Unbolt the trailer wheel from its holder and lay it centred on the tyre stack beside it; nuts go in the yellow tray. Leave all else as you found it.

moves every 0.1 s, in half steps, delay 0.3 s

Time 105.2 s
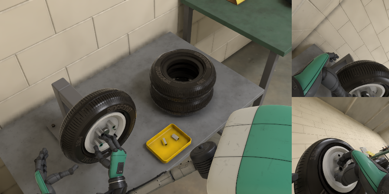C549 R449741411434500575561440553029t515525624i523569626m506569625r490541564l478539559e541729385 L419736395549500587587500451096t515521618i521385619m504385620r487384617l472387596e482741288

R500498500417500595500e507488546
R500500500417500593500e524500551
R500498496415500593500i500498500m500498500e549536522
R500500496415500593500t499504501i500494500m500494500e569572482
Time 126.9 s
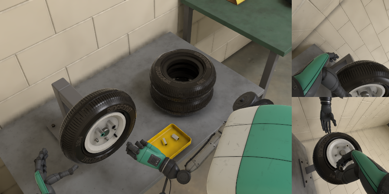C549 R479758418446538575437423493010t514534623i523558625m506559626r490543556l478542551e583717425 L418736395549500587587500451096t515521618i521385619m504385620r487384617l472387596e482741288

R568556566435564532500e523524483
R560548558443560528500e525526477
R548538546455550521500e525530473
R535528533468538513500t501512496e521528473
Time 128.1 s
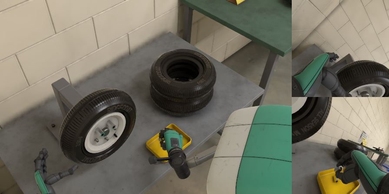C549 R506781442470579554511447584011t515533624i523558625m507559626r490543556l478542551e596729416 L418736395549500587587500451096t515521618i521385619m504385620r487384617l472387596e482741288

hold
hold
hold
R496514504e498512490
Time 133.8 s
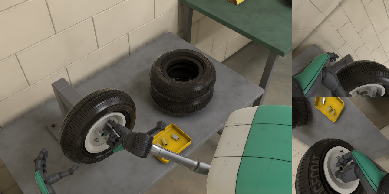C549 R461730422435500576503600502012t515532625i524561626m506558626r490540566l479539560e561744379 L418736395549500587587500451096t515521618i521385619m504385620r487384617l472387596e482741288

R502500500527500469500i498489496m500493496r500500497l501501497
R502500500527500467500t499521492i497489496m500492496r500500497l501500497
R502500500527502469500t498524491i497488495m499491495l500500498e487486516
R502500500527502469500t497526489i497486494m499490495r500500497l500500498
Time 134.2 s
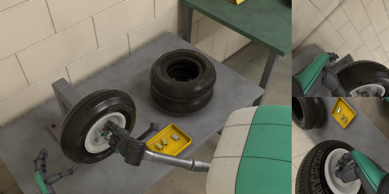C549 R460730422434500575524595522009t518533624i525558626m506557625r490540563l479539557e558742383 L418736395549500587587499451096t515521618i521385619m504385620r487384617l472387596e482741288

R502500500527500469500t497527488l500500498
R502500500529500467500m500490495r500501497l500501498
R502500500537500459500t494526489l500501498e489484520
R502500500546500446500
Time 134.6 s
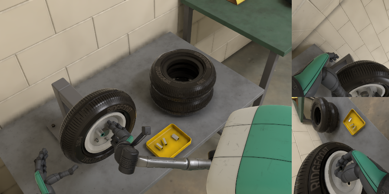C549 R461730423435500576544581538008t520534624i524558625m505556624r490540560l479540554e555739386 L418736395549500587587500451096t515521618i521385619m504385620r487384617l472387596e482741288

R504498502562500430500t491525489i497485494r499501498l500501499
R504498500573500416500t490526489m501493496l500501499e487476534
R504498502581500409500
R504496502583500407500t491524489i496484493r500502499e509486536
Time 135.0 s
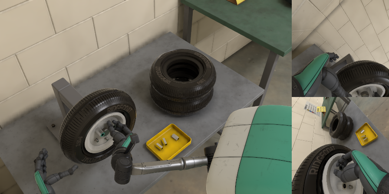C549 R460730422434500575566550557007t523535624i525559626m505554624r490541557l479541552e552736390 L418736395549500587587499451096t515521618i521385619m504385620r487384617l472387596e482741288

R506494502583500407500
R504494500583500407500t489524489m500496498e539500537
R502494500583498407500e555504540
R502494500583498407500i495486495m500494497
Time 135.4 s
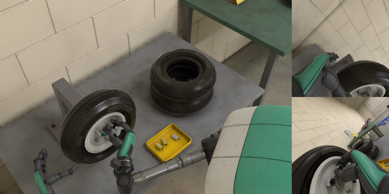C549 R461730423435501576571468562005t521536624i525559626m506553623r490543556l478542551e551732396 L418736395549500587587499451096t515521618i521385619m504385620r487384617l472387596e482741288

R502496500583498407500t495524489m500492496
R502496500583498407500e563454586
R502496500583498407500
R502496500583498407500t499523490m501489495e567430580
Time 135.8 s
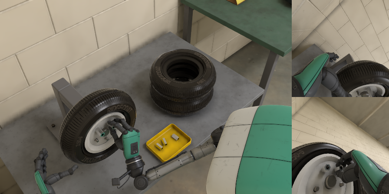C549 R461730422435501576527407524006t513536623i525558625m505556624r490543556l478542551e561732405 L418736395549500587587499451096t515521618i521385619m504385620r487384617l472387596e482741288

R500496500581498405500
R500498500581498405500e560418560
R500498500579498405500
R500500500575496412500e533420541
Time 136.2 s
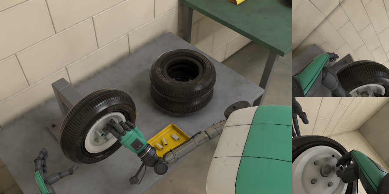C549 R461730423436500576463413468007t513536623i525558626m505557625r490543556l478542551e574721421 L418736395549500587587500451096t515521618i521385619m504385620r487384617l472387596e482741288

R500500498550496440500
hold
hold
hold
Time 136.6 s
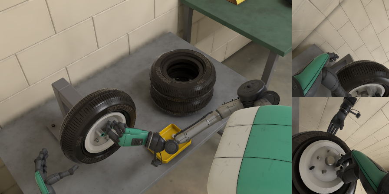C549 R461729423435499576426476437007t513536623i525559626m505557625r490543556l478542551e584706431 L419736394549500587587500451096t515521618i521385619m504385620r487384617l472387596e482741288

R500500498500500496500t500518493i497488495m500491496
Rt500507498i499495499m500497499
R498500498502500494500t500499500i500501500m500501500
R500500498496500502500t500499500i500502500
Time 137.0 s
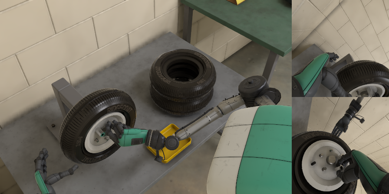C549 R461729423435499576426483435007t513536623i525559626m505557625r490543556l478542551e584702432 L419736395549500587587500451096t515521618i521385619m504385620r487384617l472387596e482741288

R498500498471500531500t500499500i500503500m500503500
R498500500444500564500t500498500i499503500m500503500e485560474
R500500500427500584500t500496500i499505500m500505500r500499501l500500501
R500498498419500595500t502490500i499508500m501510500r500498504l500499504e452580450
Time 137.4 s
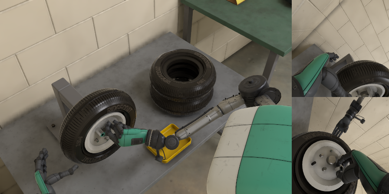C549 R461729423435500576426481436011t513534624i525560626m504559625r490543556l478542551e584702432 L418736395549500587587500451096t515521618i521385619m504385620r487384617l472387596e482741288

R500498498417500597500t502493500m501508500r500499503l500499503
R500496498417502599500m501505500r500498506l501498505e432574428
R502498500417502597500i500501500m501502501r500499504l500500503
R500498500417502597500t501500501r500500504l500500503e429558416
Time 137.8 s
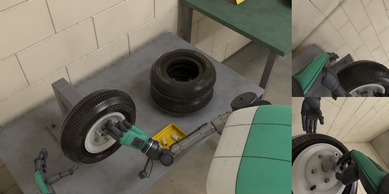C549 R461730423434501575457418463025t513527624i524567626m505566625r490542558l478541553e579716426 L418736395549500587587500451096t515521618i521385619m504385620r487384617l472387596e482741288

R500500500415502597500m501501501r500500502l500500502
R500498500415504595500r500500502e437536414
R500500502415502595500r500500502
R500500502415502595500t501497500i499500500r500500502l501500501e454516427
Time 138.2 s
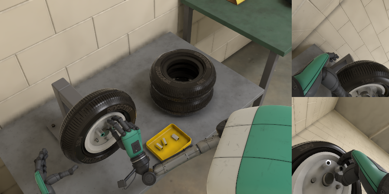C549 R461730422434500575521404519029t514525624i524569626m506569625r490541563l478540557e566729411 L418736394549500587587500451096t515521618i521385619m504385620r487384617l472387596e482741288

R500500502415502595500t500499500i499501500
R498498500415502595500i499502500e476512445
R500500500415502593500l500499501
R500498500417500593500i500502500e499514464
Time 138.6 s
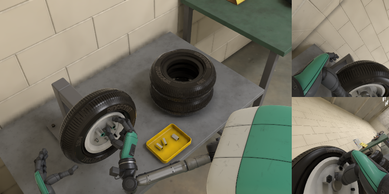C549 R461730422434500575569462561028t515525624i524567625m507569626r490541566l479540559e556735395 L418736394549500587587500451096t515521618i521385619m504385620r487384617l472387596e482741288

R500498500417500593500i501501500e509512480
R502498500417500595500t500502500i501499500m500497500e518514489
R502498500417500595500t500506500i500495500m500494500e528518495
R502498500417500593500i500495500e538524493
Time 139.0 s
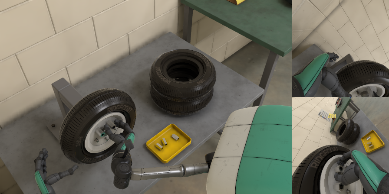C549 R461730422434500575566548558029t515525625i523569625m507569626r490541566l479539560e553738384 L418736395549500587587500451096t515521618i521385619m504385620r487384617l472387596e482741288

R500498500417500593500t500505500i500495500m500494500e545528477
R500498500419500591500t500505500i500495500m500494500
R502498500444500564500t500500499i500495500m500494500e532524443
R502500502477500529500t501499500i500495500m500494500
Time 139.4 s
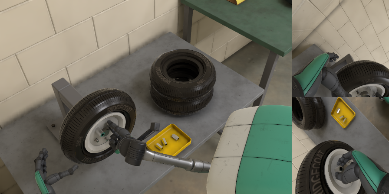C549 R461730422435500576514598511019t515530625i524565625m507564626r490541566l478539560e558742382 L418736395549500587587500451096t515521618i521385619m504385620r487384617l472387596e482741288

Ri500495500m499499499
Ri500495500
R500498500504500498500
R502498498527498471500t500506499i499498499m500494499r500500499l500500499e487490530
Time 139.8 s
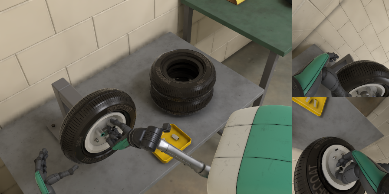C549 R461730422435501576477595479014t515530624i524559626m507559627r490541566l478539560e564747373 L418736394549500587587500451096t515521618i521385619m504385620r487384617l472387596e482741288

R502500496558498434500t501511497i499496498m500492498r500500497l501500497
R502500498577500411500t500509498m500493498e456466559
R502500498581502407500t500510497i499495498r500500497l501501497
R502500498583502405500t499512496i499494498m500494497r500500497l501501497e460462547
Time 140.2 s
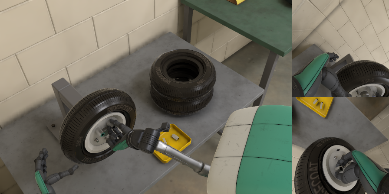C549 R461730422434500575490599491012t516531625i524558626m506558626r490541566l478539559e564746375 L419736395549500587587500451096t515521618i521385619m504385620r487384617l472387596e482741288

R502498498583500405500t499513496m500493497
R502500498583500405500t499514495i498493497m499492496r500500497l500500498e471466539
R502500498583500405500m499492496l500500498
R502500498583500405500r500501497l500500498e489472538
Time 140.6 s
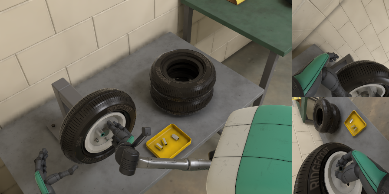C549 R461730422434500576550574544010t516532624i524557625m506557626r490540562l479540555e555739386 L418736395549500587587499451096t515521618i521385619m504385620r487384617l472387596e482741288

R502500498583502405500i499494498l500501498
R502500498583500407500e519498527
R502502498583500407500t498513496r499501498l500501499
R502502496581500405500e547502544
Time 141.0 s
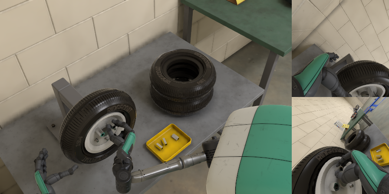C549 R461729422434500575575495566010t516532624i523557625m506557626r490541558l479540553e552733394 L418736395549500587587499451096t515521618i521385619m504385620r487384617l472387596e482741288

R502502498583500405500
R502502498583498405500
R502502498583498405500e563456582
R502502498583498405500
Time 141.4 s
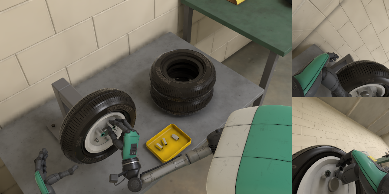C549 R461729422435501576545420539010t516532624i524557625m506557626r490542557l478541552e557732401 L418736395549500587587499451096t515521618i521385619m504385620r487384617l472387596e482741288

R502502498583498405500e567432578
R502502498581498405500
R502502498581498405500e560420562
R504502498581498405500
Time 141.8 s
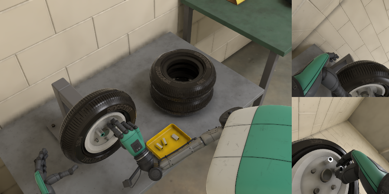C549 R461729422435500576482403484010t516532624i524557625m506557626r490542556l478541551e569724417 L418736395549500587587500451096t515521618i521385619m504385620r487384617l472387596e482741288

R504502498577498407500t498512496i499495498r500501499l500501499e537418541
R504500498556498432500t499505498i500498499m500496498
R502500498527496465500t500499500i500501500m500499500r500499500l500500501
R502500498508498488500t500499500m500501500r500499501l500499501
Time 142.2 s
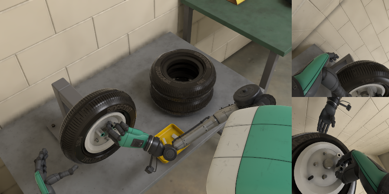C549 R461730422436499576432456442010t516532624i524557625m506558626r490542556l478541551e581709429 L418736395549500587587500451096t515521618i521385619m504385620r487384617l472387596e482741288

Rt500498500i500501500m500502500
R502500498479500523500t500498500i500502500
R500500500448500558500t500496500i500504500m500503499
R500500498427500582500t500493500i499510499m500510499r500499502l500500502e473576465
